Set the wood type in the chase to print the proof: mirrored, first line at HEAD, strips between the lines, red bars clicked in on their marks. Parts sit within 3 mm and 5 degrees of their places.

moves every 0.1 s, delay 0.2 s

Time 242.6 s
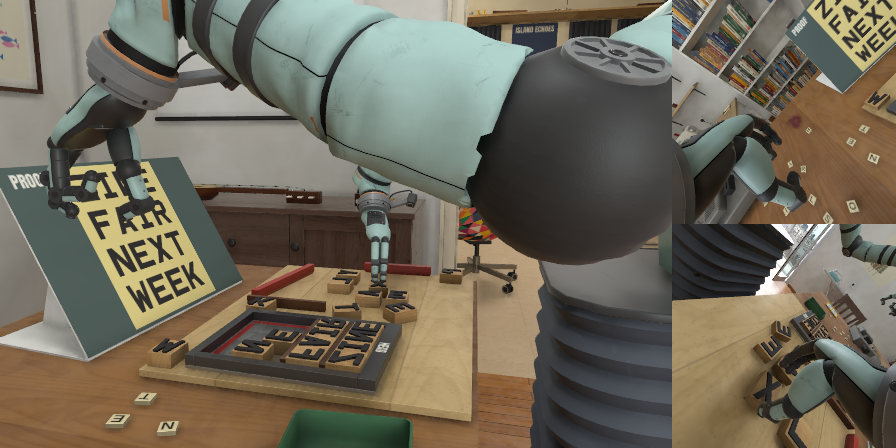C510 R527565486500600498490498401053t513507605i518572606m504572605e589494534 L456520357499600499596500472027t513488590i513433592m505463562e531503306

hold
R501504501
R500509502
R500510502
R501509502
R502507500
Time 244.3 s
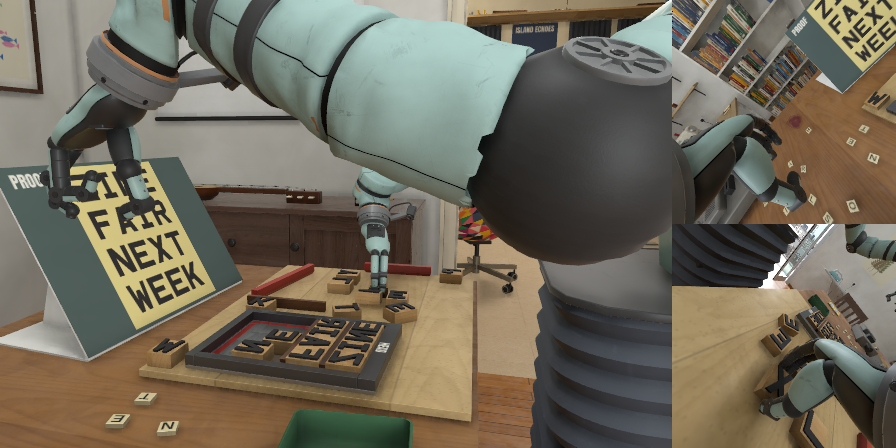C510 R527571487500600498490498401045t513510605i518568606m504567605e588499533 L456520357499600499596500472027t513488590i513433592m505463562e531503306

Rt500502500i500499500m499500500
Rt500508499i500496499m500499499
Rt501513498i500493499m500497499
Rt501514498i500492499m500496499
Rt501514498i499491499m500494500
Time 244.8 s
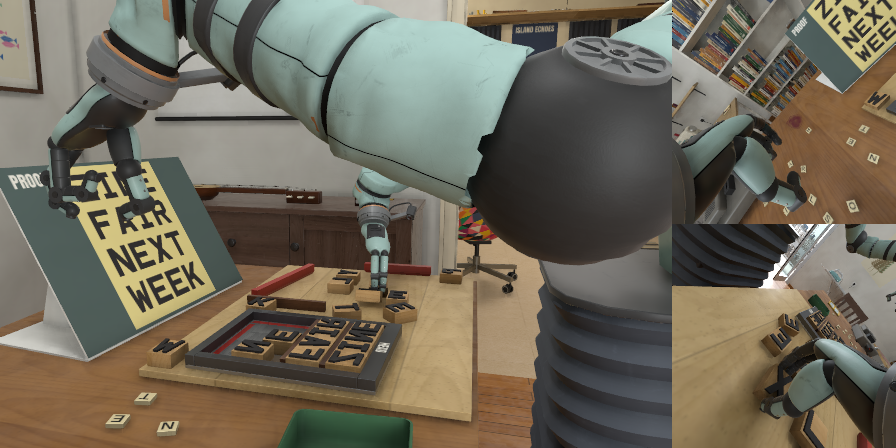C510 R527571487500600498490498401041t513512605i518565605m504565605e588499533 L456520357499600499596500472027t513488590i513433592m505463562e531503306

Ri499490499
Rm500494499
hold
hold
R500490500t500513498i500492498m500496499
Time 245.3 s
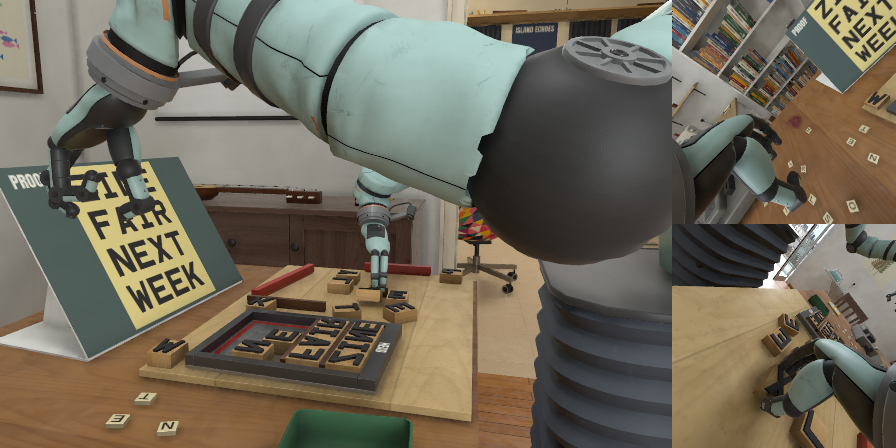C510 R527571487500600498490498401039t513513605i517564606m504564605e588499533 L456520357499600499596500472027t513488590i513433592m505463562e531503306

R500480500501501500500t500512498e499486503
R500475500501507500500
R500473498500513500500t500513498i500492499
R495479491500516500500t501515498m500495499
R490488484500517500500
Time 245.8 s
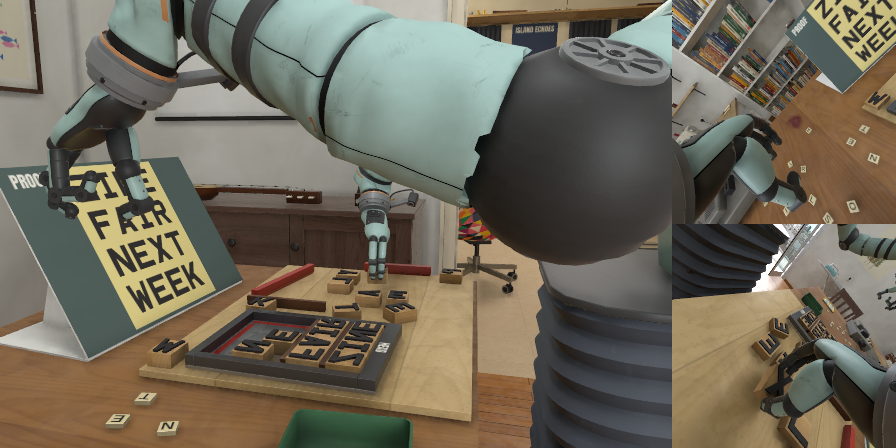C510 R526563487500600499482499402039t513512605i518564605m504564605e589493534 L456520357500600499596500472027t513488590i513433592m505463562e531503306

R487494479500517500500i500491499
R485497477500518501500
R484498477500518501500e483494492
R485499478499517500500t501514498
R486499478500517500500
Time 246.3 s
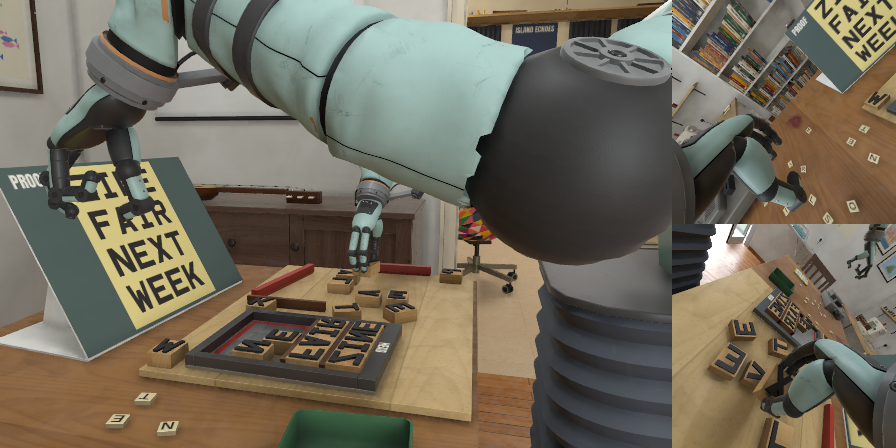C510 R519559477499600499451499413039t513513605i518564605m504565605e587488534 L456520357500600499596500472027t513488590i513433592m505463562e531503306

R487498477500517501500
R487498477500517501500t501512498i499492499
R486498477500518500500i499493499m500496499
R486499478500518500500
R486500478500518501500
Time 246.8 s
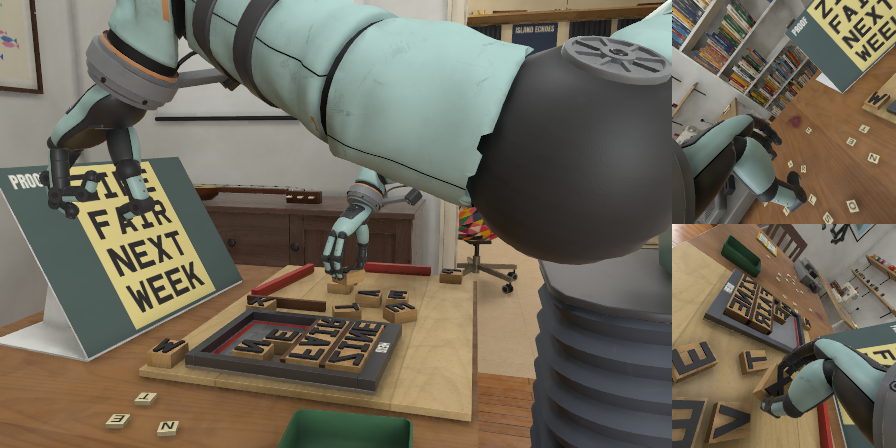C510 R510559464499600499425499434039t513512605i518564606m504565605e576486528 L456520357499600499596500472027t513488590i513433592m505463562e531503306

R485499478500518501500t501514498i500492498m500495499e482513482
R484498479500518501500i500491498
R485498478500518501500
R486499477501518500500
R487498478501518500500
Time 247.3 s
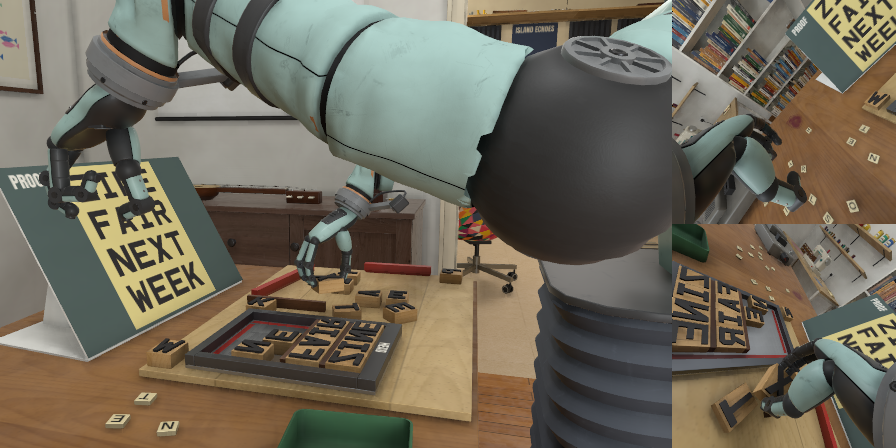C510 R501559452499600499407499463039t513513604i518564605m504564605e567492519 L456520357499600499596500472027t513488590i513433592m505463562e531503306

R487498478500518501500
R486499479500518501500
R485499479500517500500
R486499479500517500500
R487500480501518501500e485503464
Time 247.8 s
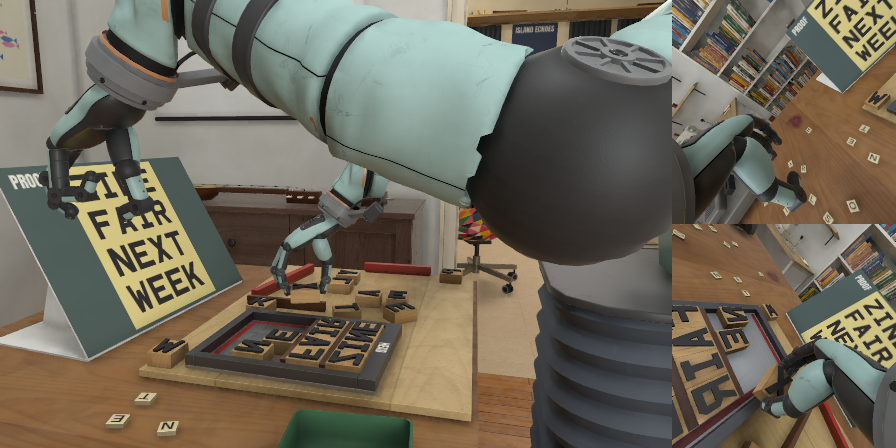C510 R492559439499600500400499496039t513513604i518564605m504564605e557497504 L456520357499600499596500472027t513488590i513433592m505463562e531503306

R489507482501518501500
R492514487500516500500
R496517494500509500500
R500517499
R502514501500501500500
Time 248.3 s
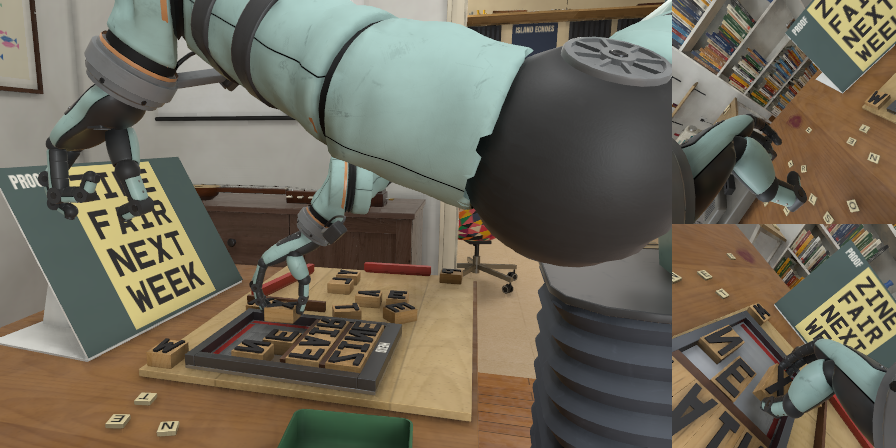C510 R485564429499600500404499527039t513513604i518564605m504564605e550501486 L456520357500600499596500472027t513488590i513433592m505463562e531503306

R502509501
R502504499
hold
R501499500
hold
